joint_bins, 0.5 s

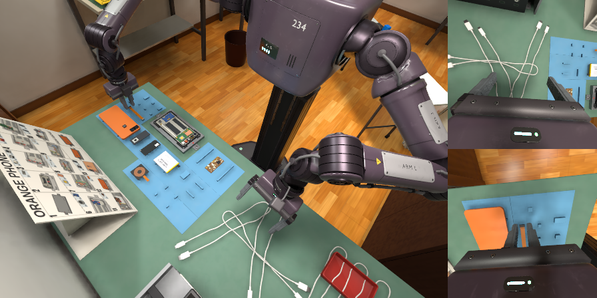R joints 97 73 -120 92 -66 1 18, 434 -446 27, 0 0 -100, -100 -1 0, 19. L joints 34 62 -33 126 -83 -28 135, 451 223 126, 39 -15 -91, -3 -99 15, 110. Torso joints 743. Base. Camera 676 269 719, -43 -35 -83, -69 72 6

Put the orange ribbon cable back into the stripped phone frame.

126 127 128 126 130 128 128 0 128 128 128 128 128 128 128 255 128 128 128 128
